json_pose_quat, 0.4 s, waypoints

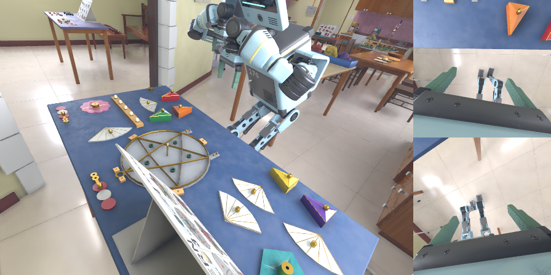R 331 -155 222, 0 0 -100, 0 -100 0, 110. L 484 187 192, 0 0 -100, 0 -100 0, 110. Base. Camera 1005 896 495, -45 -68 -58, -88 46 14
{"right": {"position": [0.331, -0.155, 0.222], "rotation": [0.000, -1.000, 0.000, -0.001], "gripper": 0.110}, "left": {"position": [0.484, 0.187, 0.192], "rotation": [0.001, -1.000, 0.000, 0.000], "gripper": 0.110}, "base": [0.000, 0.000, 0.000]}

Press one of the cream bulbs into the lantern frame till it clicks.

{"right": {"rotation": [0.000, -1.000, 0.000, 0.000]}, "left": {"rotation": [0.000, -1.000, 0.000, 0.000]}, "base": [0.069, 0.055, 0.043]}
